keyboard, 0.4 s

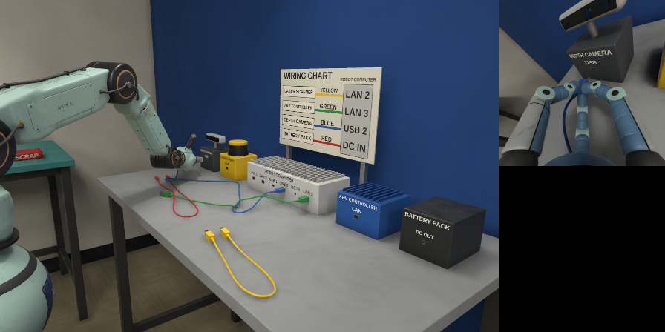R -219 325 1419, 23 24 94, 47 82 -33, 5, tips 0 -11 147, 6 3 144, -11 7 147. Base. Camera 381, 0 24 97, 100 0 0

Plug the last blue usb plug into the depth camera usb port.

> d1 f4 w4 i8 e2 j6 x5 index -2 -1 -2 middle 0 1 0
